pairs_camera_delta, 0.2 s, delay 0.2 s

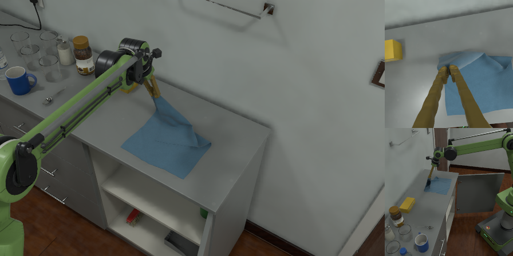R -137 -128 1404, 16 40 90, 88 36 -32, 2. Camera 1893, 3 -69 -72

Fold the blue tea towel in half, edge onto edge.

position x=-28 y=+61 z=+7 rotation rx=-0.4 ry=-0.1 rz=+0.2 grip=+3
